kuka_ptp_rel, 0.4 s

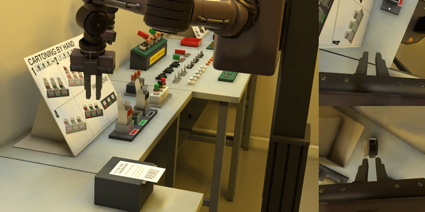R joints 111 30 -120 84 -63 17 110, 586 -163 154, 12 9 -99, 58 -82 -1, 15. L joints 121 75 -116 119 -81 14 57, 411 299 185, 4 -17 -98, -97 -23 0, 15. Torso joints 782. Base. Camera -101 1540 612, 24 -92 -32, -96 -27 6

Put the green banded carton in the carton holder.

R: PTP_REL {A1 -2.73, A2 -3.01, A3 -0.81, A4 -7.56, A5 0.97, A6 1.64, A7 -2.62}
L: PTP_REL {A1 0.06, A2 0.10, A3 0.03, A4 0.16, A5 -0.05, A6 -0.02, A7 0.06}
